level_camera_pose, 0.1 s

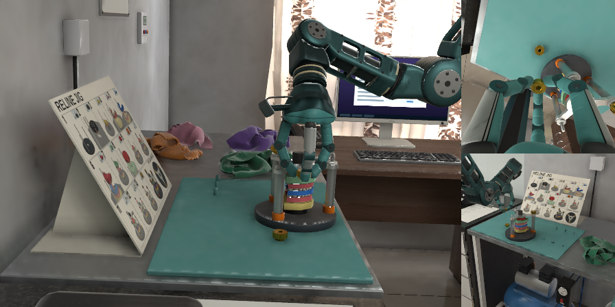R 144 263 1008, -1 100 0, 1 0 100, 21, tips 0 -18 152, 16 10 151, -17 10 152. Base. Camera 400, 1 23 97, 100 -3 0
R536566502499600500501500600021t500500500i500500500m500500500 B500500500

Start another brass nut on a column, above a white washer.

R531555508500600500505500600006t500514493i484491491m519489489
